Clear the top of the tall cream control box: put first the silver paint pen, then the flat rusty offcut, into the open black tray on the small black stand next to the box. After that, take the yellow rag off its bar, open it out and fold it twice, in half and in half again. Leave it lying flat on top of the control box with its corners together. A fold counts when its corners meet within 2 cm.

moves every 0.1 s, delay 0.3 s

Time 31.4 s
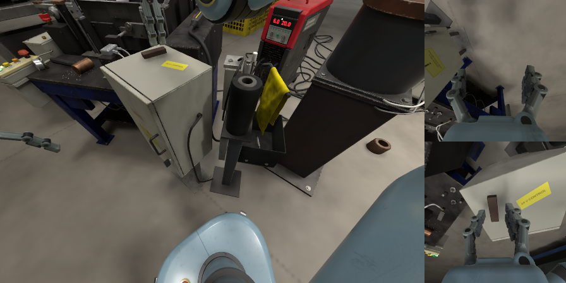C555 R455547372495600495557499418042e506508314 L392579286500600500417500445104e434546222

R500499499500500500500
R501499500
hold
R500501501
R500503502
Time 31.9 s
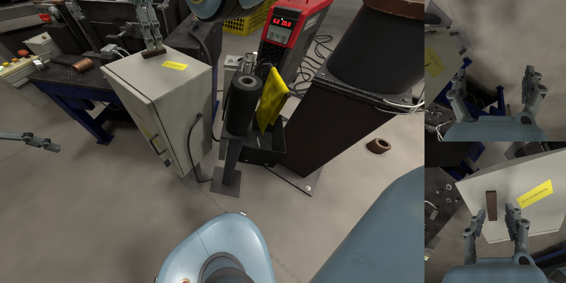C555 R453549370497600495559498419042e504508313 L392579286500600500417500445104e434546222

R500503502
R499504502
R499504502
R500504502
R500504502
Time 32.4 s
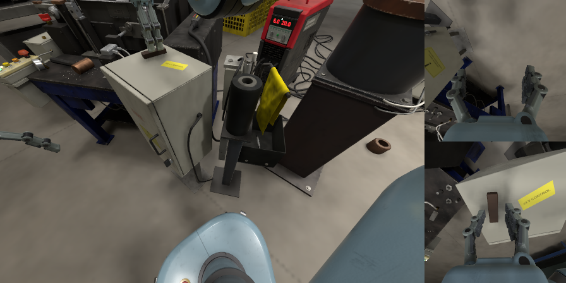C555 R453550372497600495559498419042e504507314 L392579286500600500417500445104e433546222

R500504501
R500505500
R500505499
R500505499
R500505500
